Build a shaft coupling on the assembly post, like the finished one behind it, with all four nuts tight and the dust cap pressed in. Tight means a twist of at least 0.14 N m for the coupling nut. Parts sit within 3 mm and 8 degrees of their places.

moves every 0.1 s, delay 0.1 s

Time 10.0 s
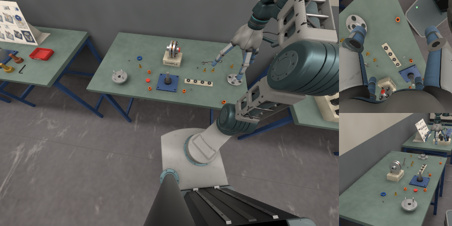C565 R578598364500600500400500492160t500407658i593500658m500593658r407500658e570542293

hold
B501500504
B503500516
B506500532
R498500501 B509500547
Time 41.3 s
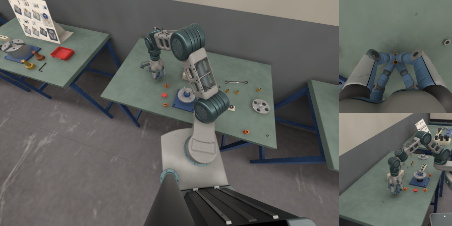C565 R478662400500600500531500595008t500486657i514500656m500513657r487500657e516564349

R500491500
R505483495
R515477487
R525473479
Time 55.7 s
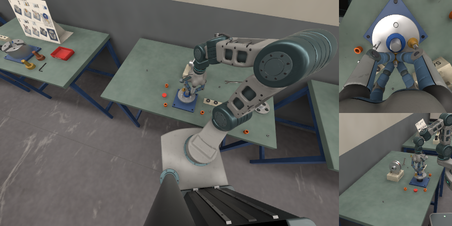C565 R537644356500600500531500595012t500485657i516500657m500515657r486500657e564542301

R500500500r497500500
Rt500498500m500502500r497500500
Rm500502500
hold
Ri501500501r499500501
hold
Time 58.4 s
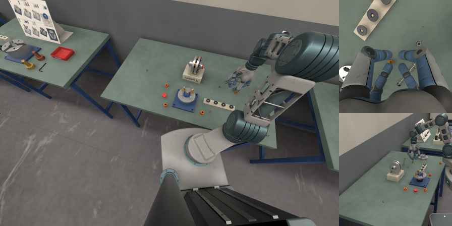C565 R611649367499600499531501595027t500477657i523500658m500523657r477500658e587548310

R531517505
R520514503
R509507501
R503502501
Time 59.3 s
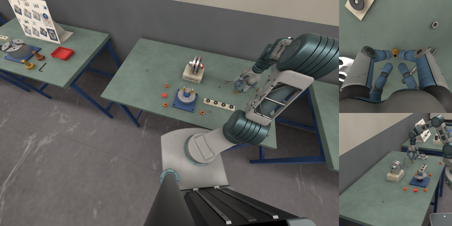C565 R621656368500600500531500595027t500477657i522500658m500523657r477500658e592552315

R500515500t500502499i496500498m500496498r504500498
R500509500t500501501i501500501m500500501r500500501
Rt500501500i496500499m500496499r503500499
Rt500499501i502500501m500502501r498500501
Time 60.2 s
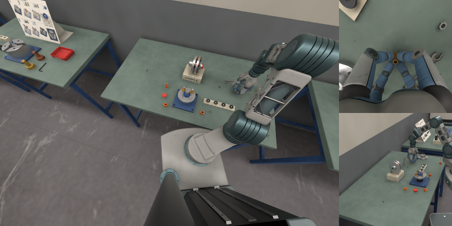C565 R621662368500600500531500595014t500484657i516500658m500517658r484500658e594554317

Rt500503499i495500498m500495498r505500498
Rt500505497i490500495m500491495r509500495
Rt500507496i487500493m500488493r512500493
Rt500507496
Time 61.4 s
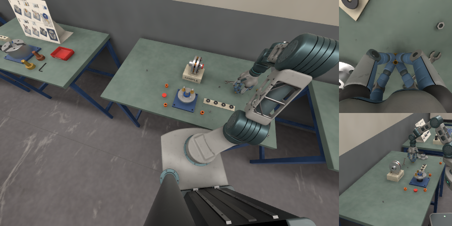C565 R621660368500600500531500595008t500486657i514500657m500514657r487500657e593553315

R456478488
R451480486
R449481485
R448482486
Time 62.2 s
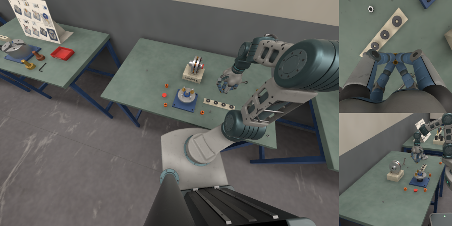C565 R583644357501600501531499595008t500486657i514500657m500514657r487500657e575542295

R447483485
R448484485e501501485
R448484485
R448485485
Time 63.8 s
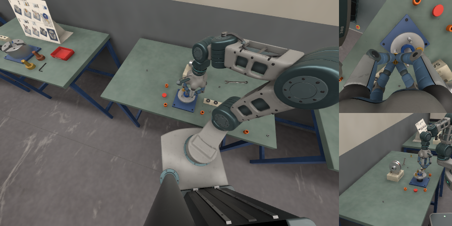C565 R532632343500600500531500595008t500486657i514500657m500514657r487500657e573543289

R500513500
R500514500
R500513500
R500513500
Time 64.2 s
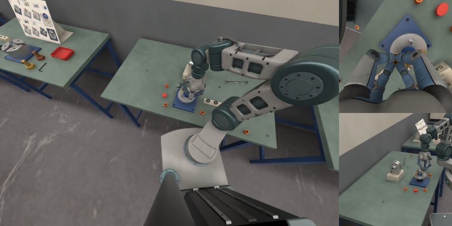C565 R532638343500600500531500595008t500486657i514500657m500514657r487500657e571543290

R500512500
R500511500e498497508
R500507500e500498506
hold
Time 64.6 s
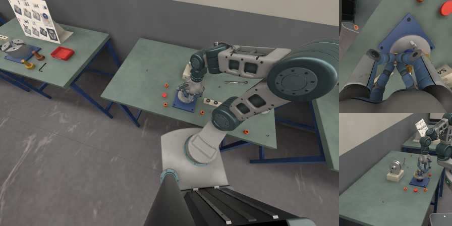C565 R532644343500600500531500595008t500486657i514500657m500513657r487500657e570542294

hold
hold
Rt500503498i494500497m500495497r505500497
Rt500501500i499500500m500501500r499500500
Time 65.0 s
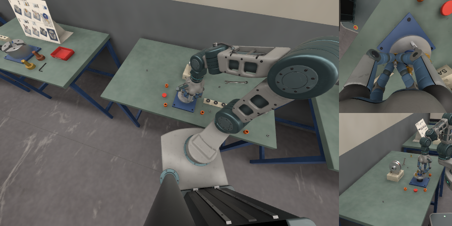C565 R532644343500600500531500595009t500486657i514500657m500514657r486500657e570542294

Rt500498500i502500500m500502500r498500500
Rt500496500i504500500m500504500r496500500
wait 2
Ri502500500m500502500r498500500
Rt500499500i502500500
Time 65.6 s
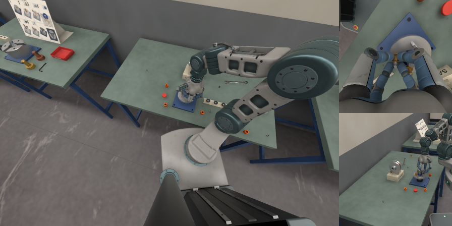C565 R532644343500600500531500595018t500481657i519500657m500519657r481500657e570542294

Rt500498501m500502501r498500501
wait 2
R500493500t500497500i504500500m500504500r497500500
R500485500t500497500m500503500r497500500
R500477500
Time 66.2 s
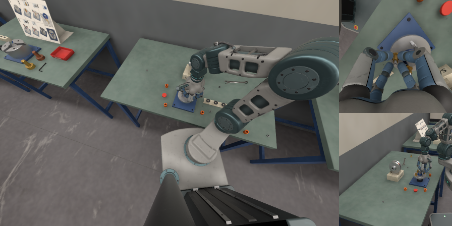C565 R532642343500600500531500595023t500479657i521500657m500521658r479500658e570542293

R503475501
R518480505
R535489508
R547499511
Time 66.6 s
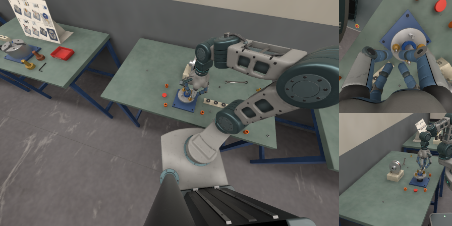C565 R537633344500600500531500595026t500477657i523500657m500523658r477500658e574542288

R552506512
R555508513
R556508513
R556509513e505499508
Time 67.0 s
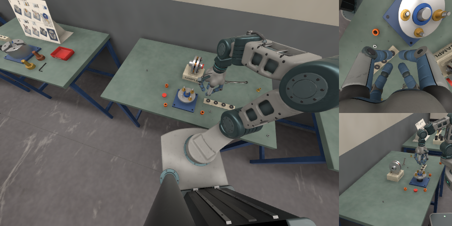C565 R559635350499600500531501595026t500477657i523500657m500523658r477500658e574542285

R555509513
R555509513
R555509514
R555509514
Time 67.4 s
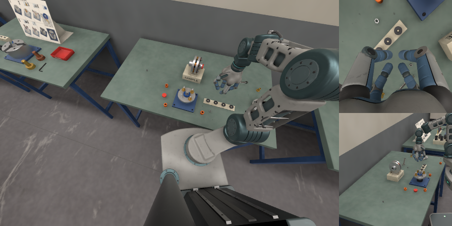C565 R586639356499600499531501595026t500477657i523500657m500523658r477500658e578542292

R556508513
R556508513
R555509514
R555509514
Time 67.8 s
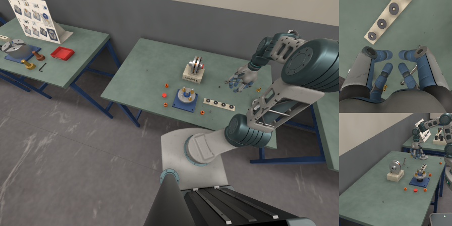C565 R607642360499600499531501595026t500477657i523500657m500523658r477500658e583545299

R555509514
R555509514e528518520
R555509514
R555509514
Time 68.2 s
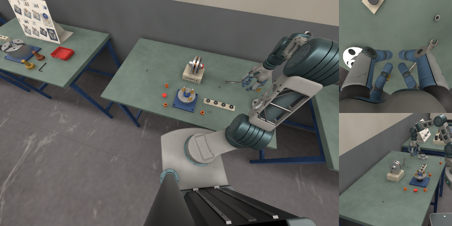C565 R630646365499600499531501595026t500477657i523500657m500523658r477500658e595551308

R554509515
R553510515
R550511513
R537514510
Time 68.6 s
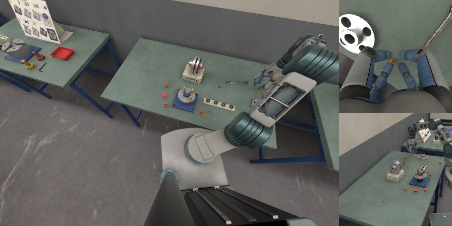C565 R656650371499600499531501595026t500477657i523500657m500523658r477500658e610565320

R522515508
R509510505
hold
hold
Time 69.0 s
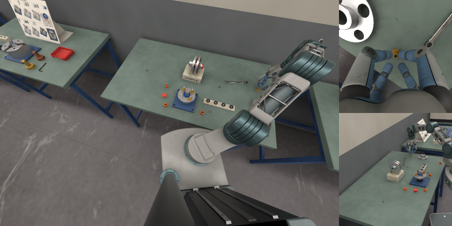C565 R662655373499600500531501595026t500477657i523500657m500523658r477500658e614571323

hold
hold
R500508500t500503500i497500500m500497500r503500500
R500516500t500503499i496500499m500495498r505500498
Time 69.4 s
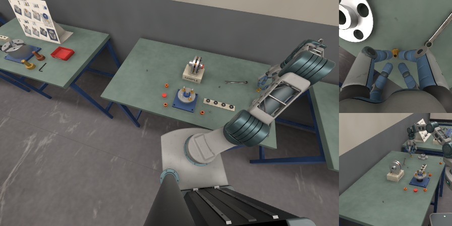C565 R662656373500600500531500595026t500478657i523500657m500522658r478500658e614571323

R500519500t500502500i497500500m500498500r502500500
R500516500t500502499i497500499m500496498r504500498
R500509500t500499500i501500500m500501500r499500500
Rt500500501i500500501
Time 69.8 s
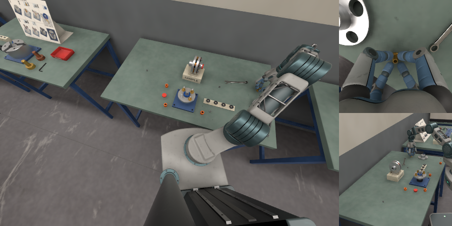C565 R662662373500600500531500595019t500480657i520500657m500519657r481500657e615573324

Rt500500501r499500501
Rm500501501
Rt500506500i495500500m500497501r504500501
hold
Rt500506500i494500500m500495500r505500500
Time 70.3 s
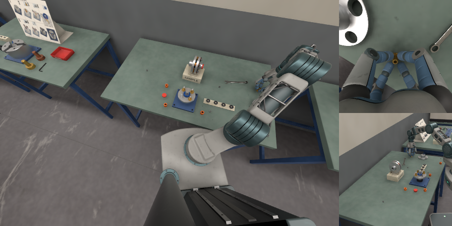C565 R662662373500600500531500595017t500483658i518500658m500519658r482500658e615573324

Ri495500500m500495500r505500500
Rt500503498i497500498m500496498r504500498
Rt500505497i493500496m500492496r508500496
Rt500508495i488500493m500488493r512500493
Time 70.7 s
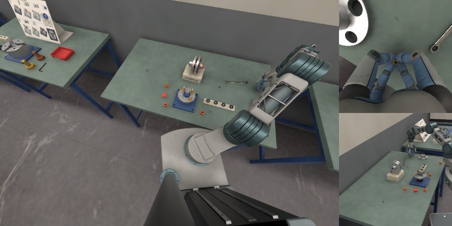C565 R662662373500600500531500595010t500487657i514500657m500515657r486500657e615573324

Rt500506497i490500495m500490495r509500495
Rt500505498i493500496m500493496r507500496
hold
hold
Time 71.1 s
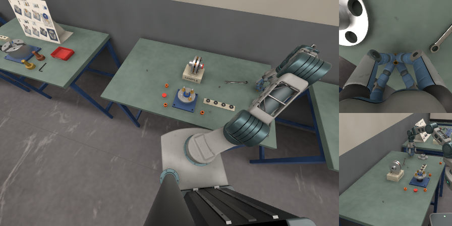C565 R662662373500600500531500595009t500487657i514500657m500515657r486500657e615573324

R500494500
R497488499
R484483497e490484490
R468482494e482475485
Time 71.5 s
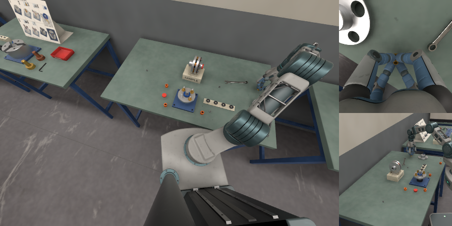C565 R661659373500600500531500595009t500487657i514500657m500515657r486500657e614572323

R456482492e475470482
R450483491i492500496m500491496r508500496
R448485491t500506497i490500495m500490495r510500495
R448486490t500507497i489500495m500489495r511500495
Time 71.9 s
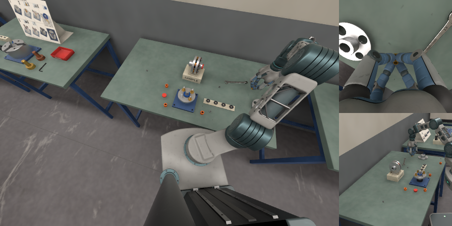C565 R643652370501600500531499595008t500487657i514500656m500515657r486500657e605560316

R447487490
R447488490
R447488491t500507496
R447488491
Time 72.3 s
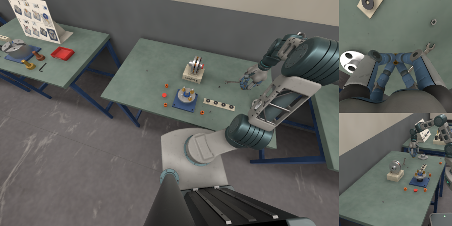C565 R621647365501600500531499595008t500488657i514500657m500515657r486500657e593550308

R447487491
R447487490
R447488490
R447488491e485495481
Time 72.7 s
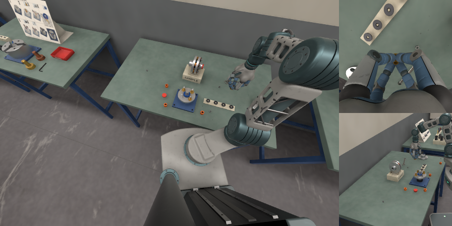C565 R596641361501600500531499595008t500488657i514500657m500515657r486500657e580544298

R447487491e488496482
R447487490
R447488491
R447488492
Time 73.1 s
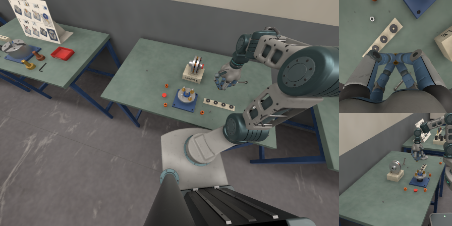C565 R576636358501600501531499595008t500488657i514500657m500515657r486500657e576542292

R447487491
R447488490
R447488491
R447489491
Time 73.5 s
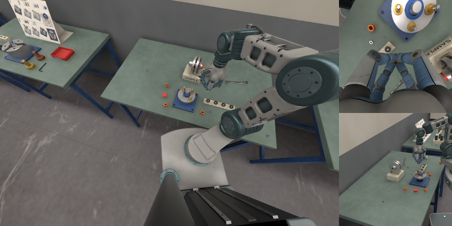C565 R554631353501600500531499595008t500488657i514500657m500515657r486500657e573542288

R447490491
R447492490
R449497491
R453502492
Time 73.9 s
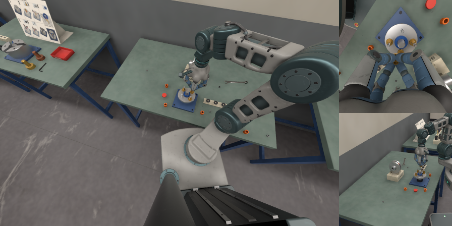C565 R532627349500600500531500595008t500488657i514500657m500515657r486500657e571542291

R466509494
R480513496
R492510498
hold
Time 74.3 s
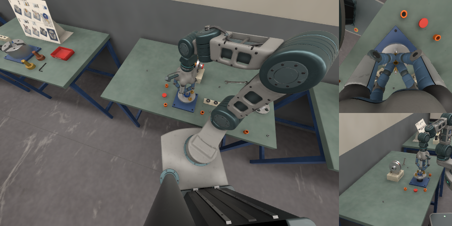C565 R519631347500600500531500595008t500488657i514500657m500515657r486500657e566542298

Rt500505498i491500496m501490495r509500495
Rt500503498i493500496m501492496r507500496
Rm501492496
Rt500504498m501492496
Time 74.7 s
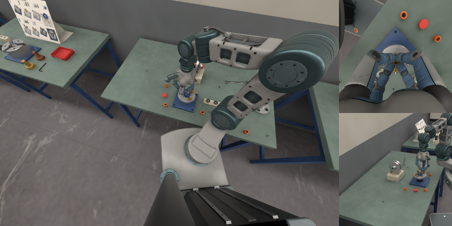C565 R519631347500600500531500595009t500487657i514500657m500515657r486500657e566542298

R500501500m501492496
R500504500
R500508500
R500511500
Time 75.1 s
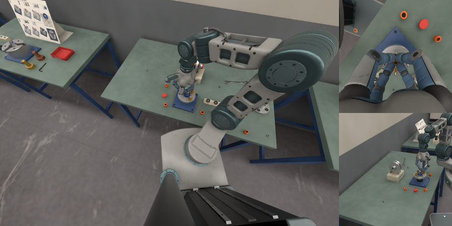C565 R519633347500600500531500595009t500487657i514500657m500515657r486500657e566542298

R500512500
R500513500
R500513500
R500513500
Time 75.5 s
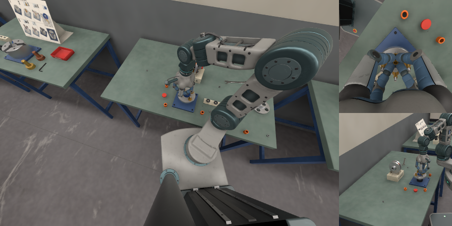C565 R519639347500600500531500595009t500487657i514500657m500515657r486500657e563542300

R500512500
R500512500
R500509500
R500504500
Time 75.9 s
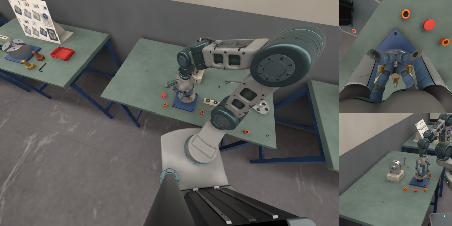C565 R519643347500600500531500595009t500487657i514500657m500515657r486500657e562542302

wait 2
Rt500502499i497500498m501496498r504500498
Rt500501500i499500500m500501500r500500501
Rt500498500i502500500m500502500r498500500
Rt500496500i504500500m500504500r496500500
Rt500496500
Rt500496500
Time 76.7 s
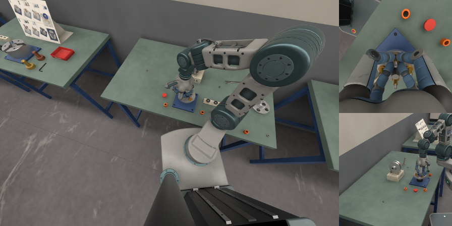C565 R519644347500600500531500595014t500484657i516500657m500518657r483500657e562542302

Rt500497500i502500500r498500500
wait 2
Ri501500501
hold
Rr499500501
Rt500499500
R500497500t500491500i508500500m500509500r491500500
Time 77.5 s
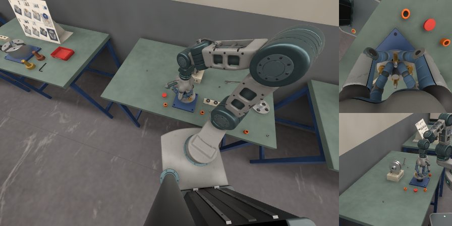C565 R519644347500600500531500595020t500481657i520500658m500519657r480500657e562542302

R500490500r492500500
R500481500
R500475500
R494475498500502499500
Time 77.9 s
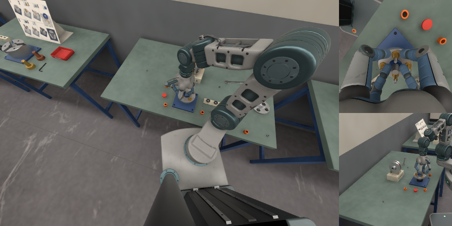C565 R519638347500600500531500595036t500472657i527500658m500528657r473500658e563542300

R483480496500506499500
R471493494500510500500
R462509492500512500500
R460522491500513500500
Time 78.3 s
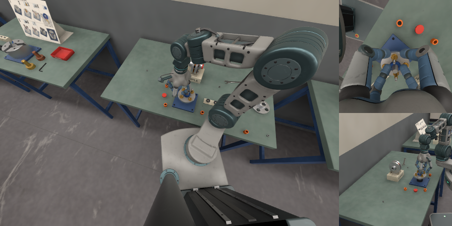C565 R508633345500600500543500590037t500472657i528500658m500528657r472500658e560542303

R462531492500513500500
R470536493500512500500
R479540495500512501500e471507517
R488537497500509501500
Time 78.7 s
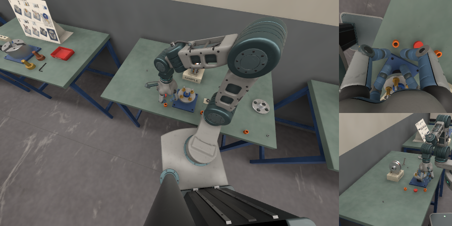C565 R496646342501600500557499582037t500472657i528500658m500528657r472500658e549542309

R496528498
R498517500
R500508500
hold
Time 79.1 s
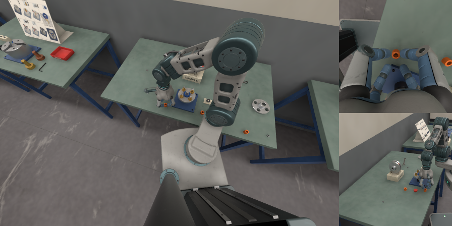C565 R493656342501600500561499579037t500472657i528500658m500528657r472500658e541545314

hold
hold
R500507501t500501500i497500499m500499500r503500499
R500515501t500504499i493500497m500494498r508500497
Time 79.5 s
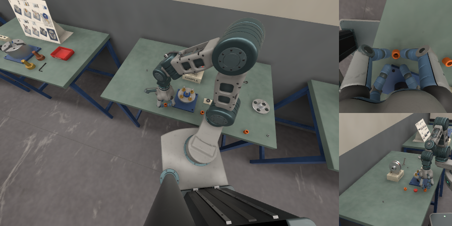C565 R493657342500600500561500579037t500472657i527500657m500528657r473500658e540545314

R499517501t500501500i498500499m500499500r502500499
R500514500t500503499i495500498m500495498r505500498
R500507500t500499501i502500501m500501501r499500501
R500502500t500502499i497500499m500496499r504500499
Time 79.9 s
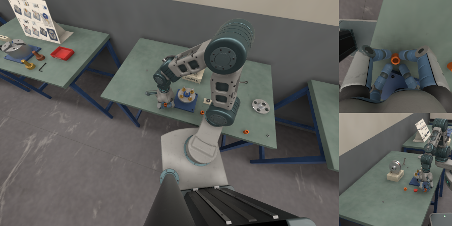C565 R493663342501600500561500579031t500475657i523500656m500524656r477500656e537546316

Rt500505498i493500497m500493497r507500497
Rt500501500i501500501m500501501r499500501
Rt500501501i501500502m500500502r500500502
Rt500506502i506500503m500501503r495500503
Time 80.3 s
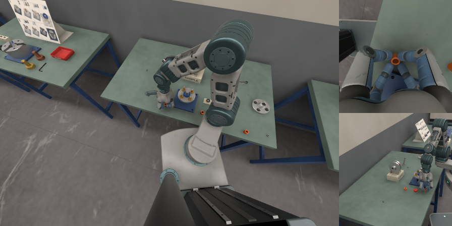C565 R493663342500600500561500579027t500476656i522500656m500523656r479500656e537546316

Rt500503501m500498501
Rt500504500m500496500
Rt500502500m500495500r498500500
Rt500503499i496500499m500497499r504500499
Rt500505497i491500496m500493496r510500496
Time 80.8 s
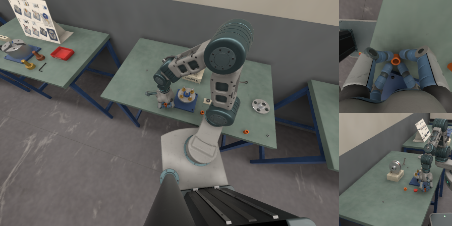C565 R493663342500600500561500579021t500481657i526500658m500520658r476500658e537546316

Rt500508496i487500494m500489494r514500494
hold
Ri493500497r507500497
hold
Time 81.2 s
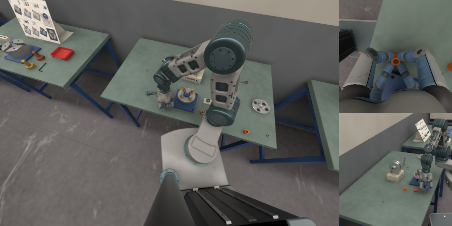C565 R493663342500600500561500579018t500483656i519500655m500519657r482500656e537546316

hold
R500494500
R501487500
R505475501500496500500
R511466503500491500500
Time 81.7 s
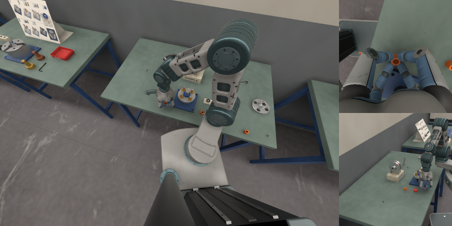C565 R494657342500600500560500580018t500483656i519500655m500519657r482500656e541545314

R519460505500489500500
R526459505500488500500
R531460506500487500500
R533462507499487499500
